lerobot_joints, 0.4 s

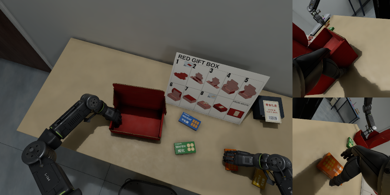R joints 22 82 -38 104 -61 63 84, 398 -344 46, 18 4 -98, -12 99 2, 75, tips 13 -4 104, 17 83 106, 3 83 106, -10 83 102, -23 83 88. L joints 53 59 -65 86 109 -72 -80, 472 270 13, 0 0 -100, 10 99 0, 3, tips 13 -32 103, 15 -48 103, 3 -48 103, -10 -47 101, -23 -50 92. Torso joints 665. Base. Camera 220 43 1027, 38 8 -92, 21 -98 0
{"right_j1.pos": 21.8, "right_j2.pos": 82.1, "right_j3.pos": -38.5, "right_j4.pos": 103.8, "right_j5.pos": -61.4, "right_j6.pos": 62.9, "right_j7.pos": 84.4, "right_grip.pos": 93, "right_thumb_x.pos": 12.6, "right_thumb_y.pos": -4.4, "right_thumb_z.pos": 104.4, "right_index_x.pos": 17.2, "right_index_y.pos": 83.1, "right_index_z.pos": 105.7, "right_middle_x.pos": 3.1, "right_middle_y.pos": 82.6, "right_middle_z.pos": 105.8, "right_ring_x.pos": -10.3, "right_ring_y.pos": 82.7, "right_ring_z.pos": 102.3, "right_little_x.pos": -23.1, "right_little_y.pos": 82.9, "right_little_z.pos": 88.5, "left_j1.pos": 52.5, "left_j2.pos": 58.7, "left_j3.pos": -64.7, "left_j4.pos": 86.3, "left_j5.pos": 108.6, "left_j6.pos": -71.9, "left_j7.pos": -79.9, "left_grip.pos": 4, "left_thumb_x.pos": 13.0, "left_thumb_y.pos": -32.1, "left_thumb_z.pos": 103.2, "left_index_x.pos": 15.4, "left_index_y.pos": -48.4, "left_index_z.pos": 103.2, "left_middle_x.pos": 3.4, "left_middle_y.pos": -47.9, "left_middle_z.pos": 102.8, "left_ring_x.pos": -9.9, "left_ring_y.pos": -46.5, "left_ring_z.pos": 101.2, "left_little_x.pos": -23.2, "left_little_y.pos": -50.0, "left_little_z.pos": 92.2, "t1.pos": 664.7, "forward.pos": 0.0, "left.pos": 0.0, "turn_left.pos": 0.0}

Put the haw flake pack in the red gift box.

{"right_j1.pos": 21.2, "right_j2.pos": 78.7, "right_j3.pos": -39.8, "right_j4.pos": 101.0, "right_j5.pos": -64.2, "right_j6.pos": 62.9, "right_j7.pos": 82.9, "right_grip.pos": 92, "right_thumb_x.pos": 12.7, "right_thumb_y.pos": -4.3, "right_thumb_z.pos": 104.5, "right_index_x.pos": 17.1, "right_index_y.pos": 83.1, "right_index_z.pos": 105.7, "right_middle_x.pos": 3.1, "right_middle_y.pos": 82.8, "right_middle_z.pos": 105.8, "right_ring_x.pos": -10.3, "right_ring_y.pos": 82.8, "right_ring_z.pos": 102.2, "right_little_x.pos": -23.1, "right_little_y.pos": 83.1, "right_little_z.pos": 88.8, "left_j1.pos": 52.5, "left_j2.pos": 58.7, "left_j3.pos": -64.7, "left_j4.pos": 86.1, "left_j5.pos": 108.7, "left_j6.pos": -72.0, "left_j7.pos": -80.1, "left_grip.pos": 0, "left_thumb_x.pos": 14.0, "left_thumb_y.pos": -57.1, "left_thumb_z.pos": 90.2, "left_index_x.pos": 17.0, "left_index_y.pos": -32.0, "left_index_z.pos": 95.2, "left_middle_x.pos": 3.9, "left_middle_y.pos": -43.7, "left_middle_z.pos": 101.3, "left_ring_x.pos": -10.9, "left_ring_y.pos": -45.5, "left_ring_z.pos": 101.2, "left_little_x.pos": -23.1, "left_little_y.pos": -49.9, "left_little_z.pos": 92.1, "t1.pos": 664.7, "forward.pos": 0.0, "left.pos": -0.3, "turn_left.pos": 0.0}
